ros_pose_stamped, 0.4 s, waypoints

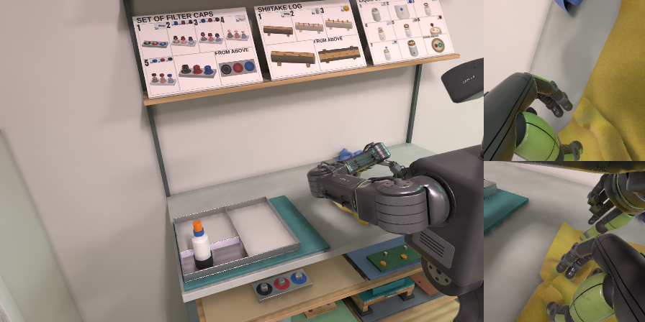R 409 11 55, 2 51 -86, 99 11 9, 38, tips 15 20 125, 23 73 126, 6 73 125, -10 40 66, -21 39 59. L 558 9 49, 6 46 -88, -99 12 0, 40, tips 15 -19 124, 24 -75 126, 6 -74 126, -10 -41 65, -21 -40 59. Base. Camera -406 671 699, 88 -23 -41, -28 -95 -9
right_pose: {position: {x: 0.4091, y: 0.0109, z: 0.0552}, orientation: {x: -0.636, y: -0.724, z: -0.208, w: 0.167}}
right_gripper: {position: 0.0382}
right_thumb: {thumb_x: 0.0151, thumb_y: 0.0200, thumb_z: 0.1245}
right_index: {index_x: 0.0235, index_y: 0.0733, index_z: 0.1256}
right_middle: {middle_x: 0.0065, middle_y: 0.0732, middle_z: 0.1253}
right_ring: {ring_x: -0.0101, ring_y: 0.0404, ring_z: 0.0662}
right_little: {little_x: -0.0214, little_y: 0.0392, little_z: 0.0594}
left_pose: {position: {x: 0.5582, y: 0.0091, z: 0.0487}, orientation: {x: -0.643, y: 0.728, z: 0.160, w: 0.179}}
left_gripper: {position: 0.0400}
left_thumb: {thumb_x: 0.0151, thumb_y: -0.0194, thumb_z: 0.1243}
left_index: {index_x: 0.0239, index_y: -0.0745, index_z: 0.1255}
left_middle: {middle_x: 0.0062, middle_y: -0.0743, middle_z: 0.1256}
left_ring: {ring_x: -0.0097, ring_y: -0.0406, ring_z: 0.0655}
left_little: {little_x: -0.0214, little_y: -0.0396, little_z: 0.0592}
base: {forward: 0.0000, left: 0.0000, turn_left: 0.000}

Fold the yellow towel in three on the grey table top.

right_pose: {position: {x: 0.4151, y: 0.0364, z: 0.0550}, orientation: {x: -0.657, y: -0.733, z: -0.145, w: 0.104}}
right_gripper: {position: 0.0394}
right_thumb: {thumb_x: 0.0152, thumb_y: 0.0197, thumb_z: 0.1245}
right_index: {index_x: 0.0237, index_y: 0.0740, index_z: 0.1254}
right_middle: {middle_x: 0.0065, middle_y: 0.0742, middle_z: 0.1253}
right_ring: {ring_x: -0.0101, ring_y: 0.0404, ring_z: 0.0664}
right_little: {little_x: -0.0213, little_y: 0.0395, little_z: 0.0592}
left_pose: {position: {x: 0.5625, y: 0.0363, z: 0.0480}, orientation: {x: -0.656, y: 0.734, z: 0.095, w: 0.149}}
left_gripper: {position: 0.0425}
left_thumb: {thumb_x: 0.0151, thumb_y: -0.0185, thumb_z: 0.1243}
left_index: {index_x: 0.0239, index_y: -0.0759, index_z: 0.1256}
left_middle: {middle_x: 0.0063, middle_y: -0.0753, middle_z: 0.1256}
left_ring: {ring_x: -0.0097, ring_y: -0.0407, ring_z: 0.0648}
left_little: {little_x: -0.0211, little_y: -0.0397, little_z: 0.0587}
base: {forward: 0.0000, left: -0.0002, turn_left: 0.001}
